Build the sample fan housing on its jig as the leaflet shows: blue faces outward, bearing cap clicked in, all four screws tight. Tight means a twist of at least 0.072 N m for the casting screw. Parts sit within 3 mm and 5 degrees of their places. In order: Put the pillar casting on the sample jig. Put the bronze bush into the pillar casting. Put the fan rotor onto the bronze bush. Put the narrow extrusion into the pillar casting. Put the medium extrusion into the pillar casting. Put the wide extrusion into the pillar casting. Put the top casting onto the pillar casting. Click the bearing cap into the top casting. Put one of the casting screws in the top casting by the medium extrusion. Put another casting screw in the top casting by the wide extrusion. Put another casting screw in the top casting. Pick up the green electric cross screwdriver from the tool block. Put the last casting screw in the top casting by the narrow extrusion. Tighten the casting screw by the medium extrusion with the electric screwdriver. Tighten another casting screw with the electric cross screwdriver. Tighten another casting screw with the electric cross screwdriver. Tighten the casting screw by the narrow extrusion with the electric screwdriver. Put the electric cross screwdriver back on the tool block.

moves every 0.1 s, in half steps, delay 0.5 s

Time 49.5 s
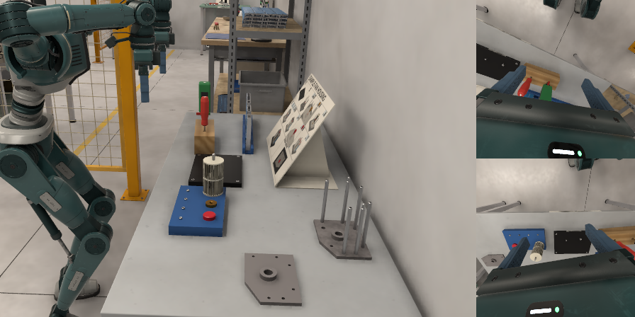C523 R437581549500600500481500598110e376531506 L436580636500600500480500598110e404533704

hold
R500500498
R504500493500506498500
R510498484501514496500
R517498473503522495500e491508494
R524500461504530493500e487512493
R529502450504540491500e486518490
R530504439506548491500e485524488
R533506428509554490500e485530486
R535512420509560490500
R534518414508566492500
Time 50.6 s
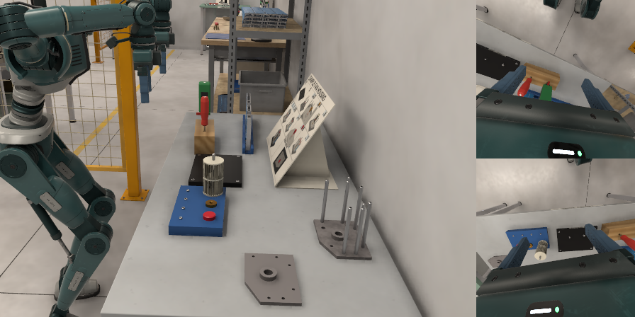C523 R439581546502600501490499600110e375533505 L436580636500600500480500598110e404533704

R533526411510568492500e492542490
R529534408510570492500e496548491
R528544408509572496500e502548492
R528550412509572498500e509546496
R529554419509572498500e517544498
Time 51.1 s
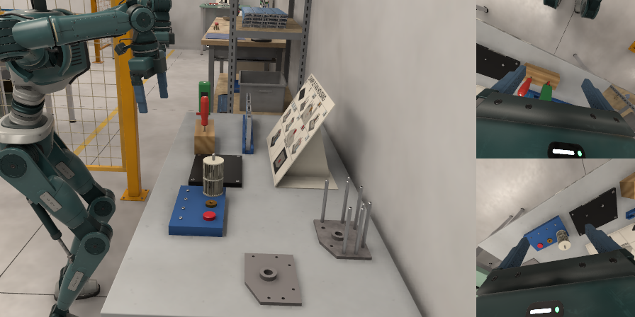C523 R448582529512599505535491593110e371540501 L436580636500600500480500598110e404533704

R526558424506570500500
R526556430504568501500
R526554438501564502500e532540506
R528550445500562502500e535530509
R527540449496558499500e536510511 Le500502500
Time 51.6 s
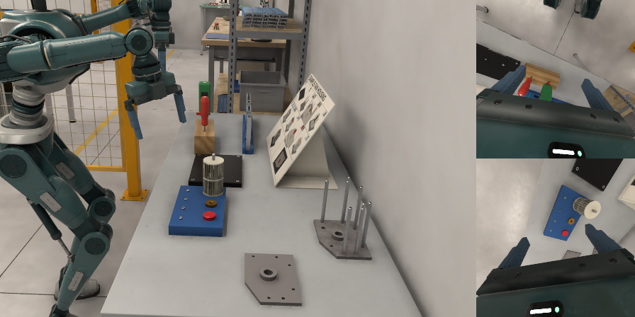C523 R456592505520598504583481552110e371552499 L436580636500600500480500598110e404533704

R526532455494552499500e536506511
R525522457492550500500e538504514
R524514461490546499500e537502516
R521504464488540497500e531500514
R519498468488534497500e528496513
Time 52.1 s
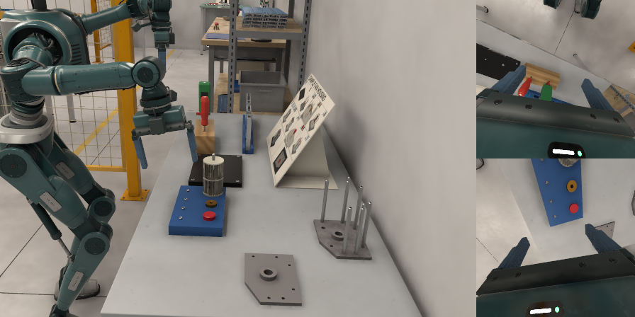C523 R464608486518598495598481488110e381563502 L436580636500600500480500598110e404533704

R516494471488528497500e524494512
R513490474489524495500e519494507
R509490480491520496500e513492505
R505492487494514499500
R504494493496508499500
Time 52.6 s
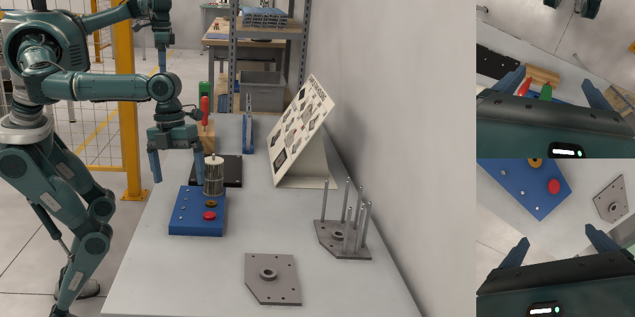C523 R469612476515597482586478453110e389564505 L436580636500600500480500598110e404533704

hold
hold
R500500500
hold
hold
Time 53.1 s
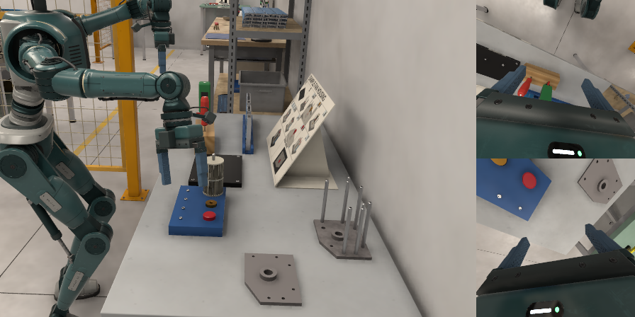C523 R472610470512595471573472438110e394562508 L435580636500600500480500598110e404534704

R503500513502506500500 L500502506500488500500
R509498531506516501460 L500502516500470500500
R516496560510530502460 L501504529500448500500
R519496587514544503460 L501506537500428500500
R525494605518552502460 L500508541500418500500
R529490613520558501500 L500508541500416500500
R530488617521560499500 L500506541500416500500e481484532
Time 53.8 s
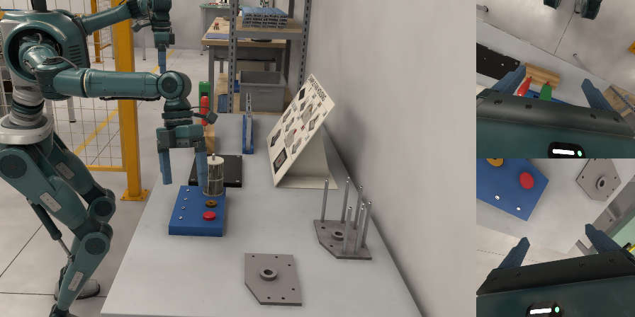C523 R473610470512595470571471436110e394562508 L436580636500600500477500597110e404534704

R532490619521560497500 L500506541500416500500
R529496613520558495500 L498506541500416500500
R527502606516554494500 L500508541500414500500
R521504582512542495500 L500508541500414500500
R515502555509530496500 L500506541500416500500
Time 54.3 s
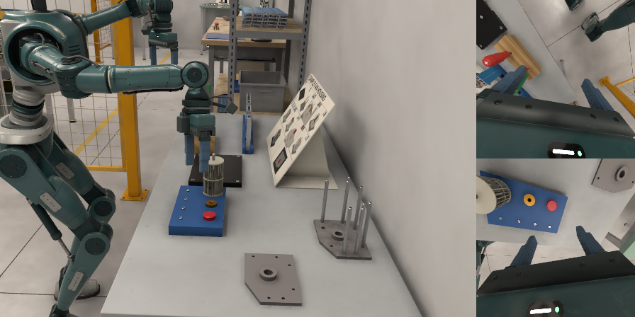C523 R478608493500598481540483410073e404562515 L436582646500600500424500565110e401532713

R509500529507516498500 L500506541500416500500e479486526
R503500511502506499500 L500506541500416500500e477484525
L500506541500416500500e477486525
L499506543500416500500
R500500498 L499506543500416500500
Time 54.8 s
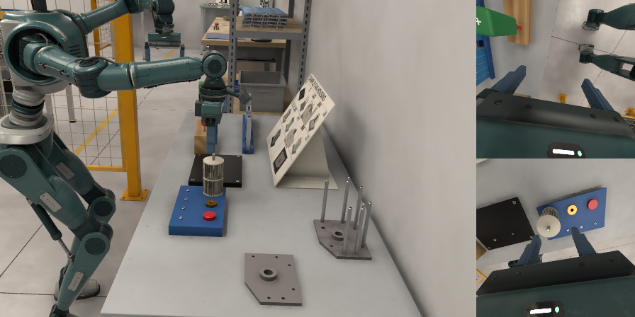C523 R485607522499600498492498400060e412564522 L435584657500600500400500491110e396529721

L498506541500418500500
L498506532500432500500
L500504523500450500500
L501502513500472500500
hold
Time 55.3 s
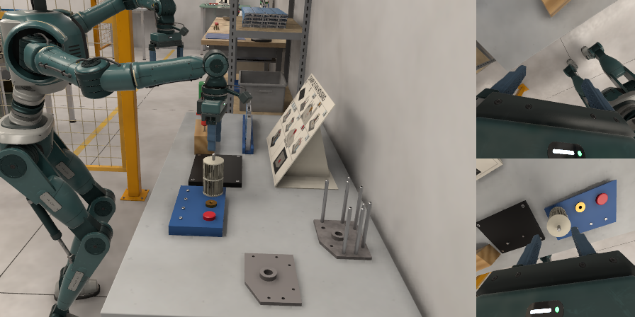C523 R486607526500600500485500401060e412564523 L435586668500600500435500424110e390526728

hold
hold
B501499500
B502495501
B504491502
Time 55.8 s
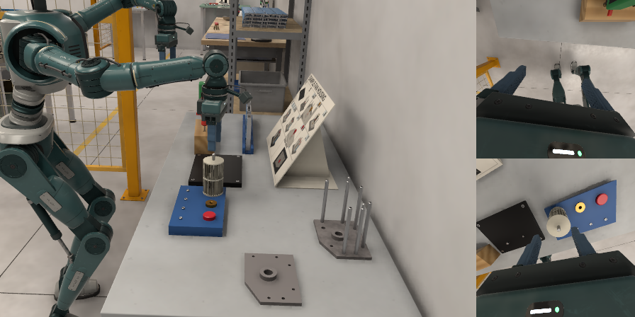C523 R486607525500600500485500401060e412564523 L435587676500600500484500401110e386525733

B506487503
B508484504
B510480505
B511477505
B512474506
L500500500 B514471507
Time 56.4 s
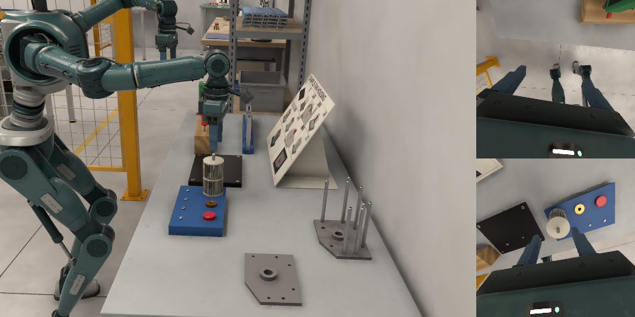C523 R488607524500600500485500401060e414564521 L436587674500600500485500401110e387525731

B515468508
B516466508
B517465508
B518463508
B519462509
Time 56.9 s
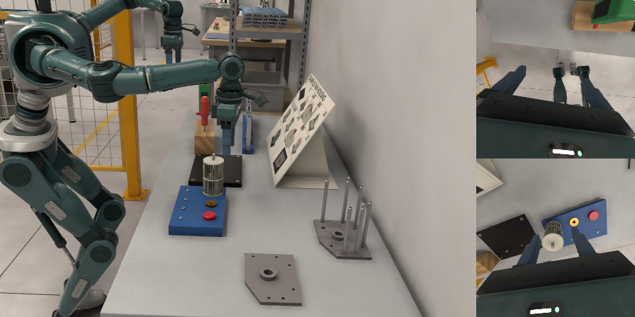C523 R498607516500600500487500401060e426564511 L444587665500600500487500401110e394525720

B519461509
B519461509
B519461509
B519462509
B518463509
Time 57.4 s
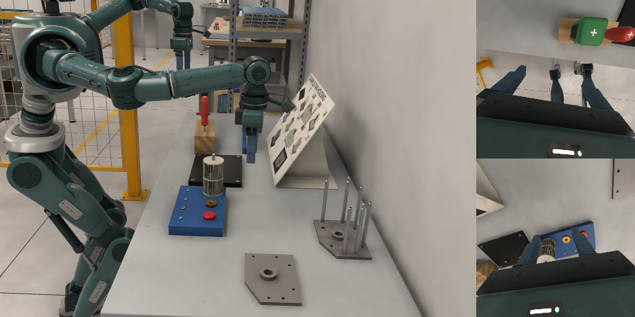C523 R513607506500600500490500401060e439564500 L454587654500600500489500401110e402525708

B517464508
B516465508
B516468507
B515470507
B513473506
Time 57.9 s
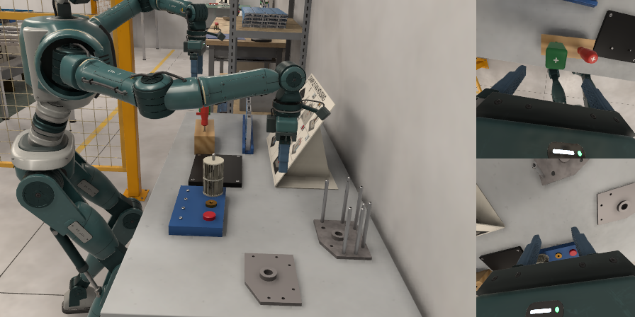C523 R531607494500600500493500400060e457564485 L467587639500600500493500400110e413525692

B511476506
B510479505
B508482504
B507486503
B505490502
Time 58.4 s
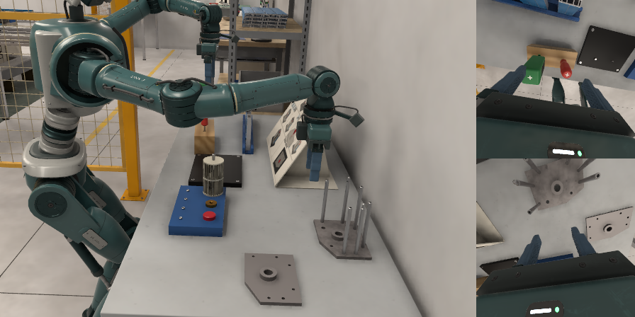C523 R547607484500600500496500400060e474564473 L479587627500600500496500400110e424525678

B503494502
hold
hold
hold
hold
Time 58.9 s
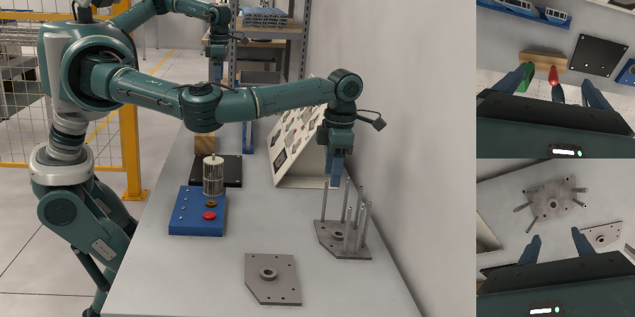C523 R557607477500600500498500400060e484564465 L487587620500600500497500400110e431525670

hold
R515504500
R527510501
R534512505
R532510502
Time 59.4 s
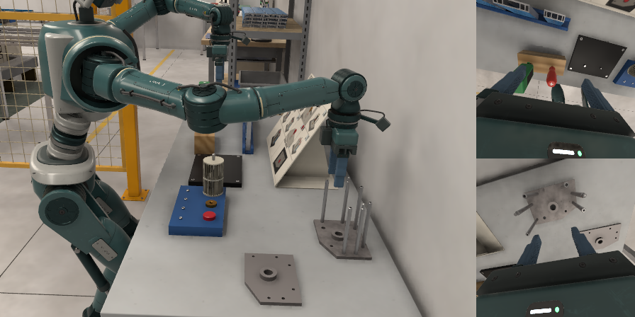C523 R558607477500600500498500400060e485564465 L487587620500600500498500400110e431525669

R520506501
hold
hold
R500500500
R500502500
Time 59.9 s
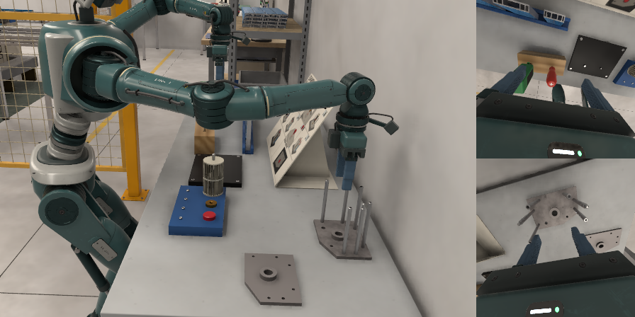C523 R563609478500600500498500400060e488563471 L487587620500600500498500400110e431525669

R500516502
R500534502
R500562502
R500584502
R502594500
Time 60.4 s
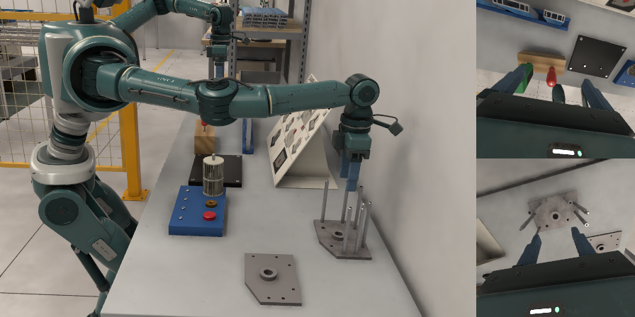C523 R565610478500600500498500400060e491563474 L487587620500600500498500400110e431525669

R502592500
R500584500
R498572501
R498554500
R500536500
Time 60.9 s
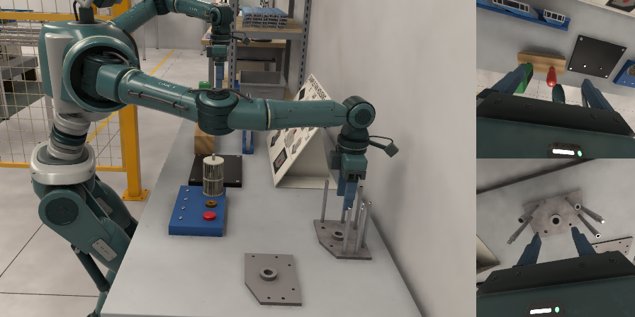C523 R565625478500600500498500400060e490568474 L487587620500600500498500400110e431525669

R500518498
hold
hold
R500500500500500500460
R500500500500500500460
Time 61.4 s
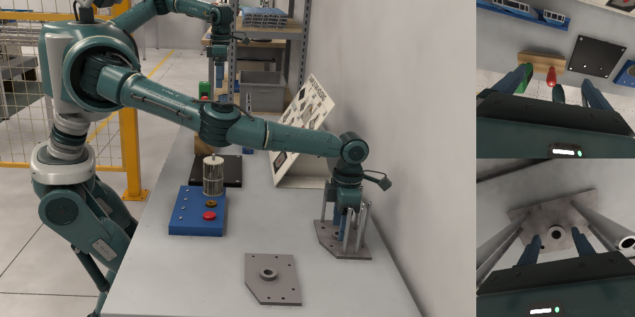C523 R565644478500600500498500400060e491576479 L487587620500600500498500400110e431525669

R500500500500500500460
R500500500500500500460
R500500500500500500460
hold
hold
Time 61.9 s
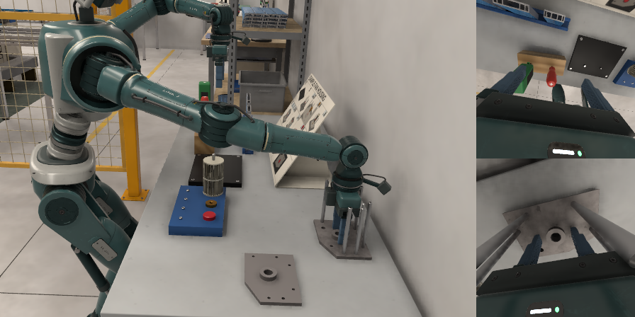C523 R565645478500600500498500400053e491577480 L487587620500600500498500400110e431525669

hold
R500486502
R497470505
R484456523
R467450541
R450450559
R437452571
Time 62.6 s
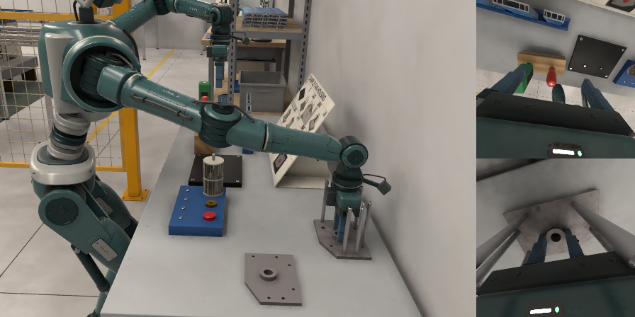C523 R565645478500600500498500400036e491577480 L487587620500600500498500400110e431525669

R433456578
R435456578
R435454578
R434450580
R436448581
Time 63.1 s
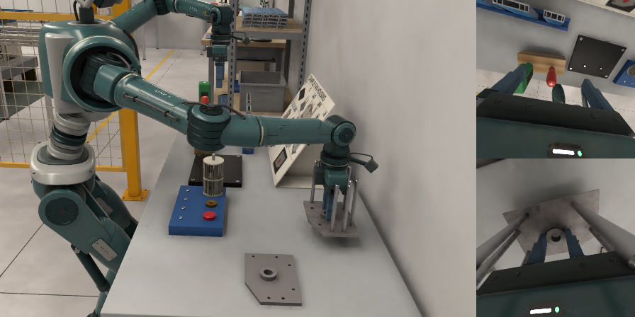C523 R557634488501600500498500400036e485575469 L487587619500600500498500400110e431525669

R436450581
R433458584
R432466588
R430472589
R428476587
